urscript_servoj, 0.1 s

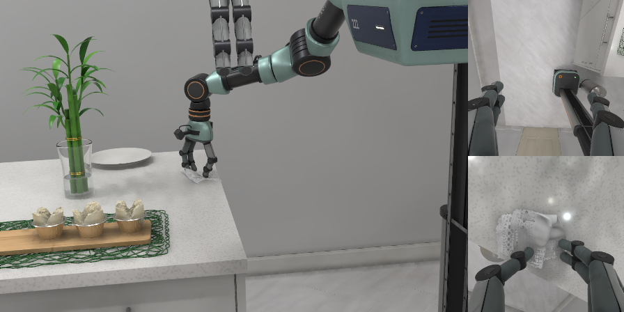R joints 4 51 62 50 -72 28, 400 -636 929, 6 -6 -100, 64 -76 9, 39, tips 0 -28 145, 12 27 146, -12 30 147. L joints -6 142 117 -43 63 -71, 410 362 1343, 0 0 -100, 0 -100 0, 126, tips 0 75 145, 12 -74 147, -12 -74 147. Torso joints 906. Camera 485 1097 1415, -10 -96 -25, -99 12 -4
servoj([0.0711, 0.8842, 1.0758, 0.8811, -1.2495, 0.4963]) # right
rq_move(176) # right
set_thumb([0.000, -0.028, 0.145]) # right
set_index([0.012, 0.027, 0.146]) # right
set_middle([-0.012, 0.030, 0.147]) # right
servoj([-0.1105, 2.4819, 2.0492, -0.7560, 1.0942, -1.2475]) # left
rq_move(0) # left
set_thumb([0.000, 0.075, 0.145]) # left
set_index([0.012, -0.074, 0.147]) # left
set_middle([-0.012, -0.074, 0.147]) # left
set_torso([0.906])

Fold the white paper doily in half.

servoj([0.0725, 0.8763, 1.0638, 0.8751, -1.2219, 0.4905]) # right
rq_move(183) # right
set_thumb([0.000, -0.027, 0.145]) # right
set_index([0.012, 0.026, 0.146]) # right
set_middle([-0.012, 0.027, 0.147]) # right
servoj([-0.1183, 2.4964, 2.0442, -0.7420, 1.0872, -1.2552]) # left
